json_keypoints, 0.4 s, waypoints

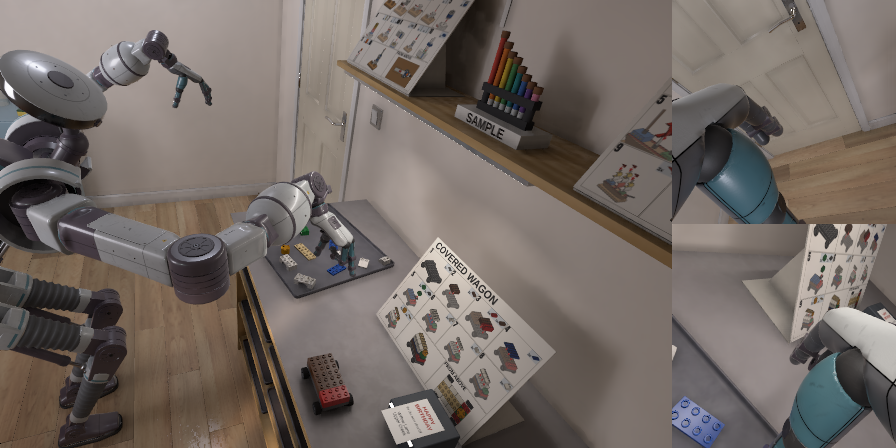R 819 -442 99, 0 0 -100, 40 -91 0, 84, tips 21 -13 152, 21 127 153, 9 54 93. L 599 481 328, 0 0 -100, -98 -18 0, 119, tips 21 14 152, 30 -130 154, 6 -130 154. Camera 269 -1279 866, 46 71 -53, 87 -47 11
{"right": {"points": [819.2, -441.9, 218.6, 798.4, -394.2, 98.7, 840.3, -488.9, 98.5], "thumb": [21.1, -13.2, 152.0], "index": [21.1, 127.3, 153.4], "middle": [8.7, 54.1, 92.6]}, "left": {"points": [599.6, 480.5, 447.9, 531.1, 468.4, 328.0, 667.9, 493.0, 327.9], "thumb": [21.4, 13.5, 151.9], "index": [29.9, -129.6, 153.6], "middle": [5.8, -130.2, 154.5]}}

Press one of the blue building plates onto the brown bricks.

{"right": {"points": [863.1, -387.5, 201.2, 847.8, -338.4, 81.1, 878.5, -437.0, 81.3], "thumb": [21.2, -13.3, 152.2], "index": [21.1, 128.9, 153.5], "middle": [8.7, 54.2, 92.7]}, "left": {"points": [599.8, 480.6, 449.0, 531.1, 469.0, 329.1, 668.1, 492.6, 329.0]}}
